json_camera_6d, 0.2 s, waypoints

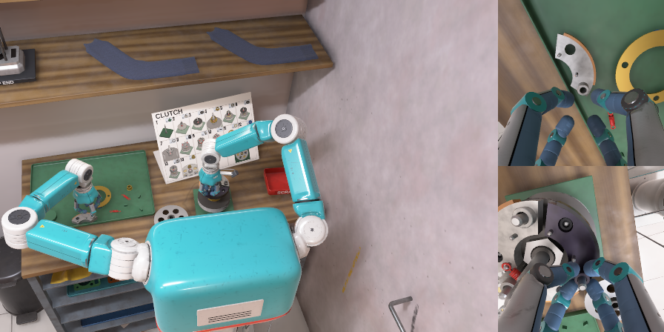R -146 91 1775, -9 65 75, -72 48 -50, 13, tips 0 -11 124, 13 0 124, 0 15 124, -14 0 124. L -586 157 1754, -8 66 75, -60 -64 49, 29, tips 0 23 123, 18 0 123, 0 -19 123, -19 0 123. Base. Camera 1555, 9 -65 -75
{"right": {"position": [-0.146, 0.091, 1.775], "rotation": [0.687, 0.587, -0.428, -0.721, 0.482, -0.498], "gripper": 0.013, "thumb": [0.000, -0.011, 0.124], "index": [0.013, 0.000, 0.124], "middle": [0.000, 0.015, 0.124], "ring": [-0.014, 0.000, 0.124]}, "left": {"position": [-0.586, 0.157, 1.754], "rotation": [-0.799, 0.407, -0.443, -0.596, -0.637, 0.490], "gripper": 0.029, "thumb": [0.000, 0.023, 0.123], "index": [0.018, 0.000, 0.123], "middle": [0.000, -0.019, 0.123], "ring": [-0.019, 0.000, 0.123]}, "base": [0.000, 0.000, 0.000]}

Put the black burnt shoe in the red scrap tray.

{"right": {"position": [-0.146, 0.092, 1.776], "rotation": [0.687, 0.586, -0.430, -0.721, 0.480, -0.499], "gripper": 0.000, "thumb": [0.000, -0.008, 0.121], "index": [0.007, 0.000, 0.120], "middle": [0.000, 0.006, 0.119], "ring": [-0.007, 0.000, 0.120]}, "left": {"position": [-0.586, 0.157, 1.754], "rotation": [-0.799, 0.407, -0.443, -0.596, -0.636, 0.490], "gripper": 0.025, "thumb": [0.000, 0.020, 0.122], "index": [0.017, 0.000, 0.122], "middle": [0.000, -0.017, 0.122], "ring": [-0.017, 0.000, 0.122]}, "base": [0.000, 0.000, 0.000]}
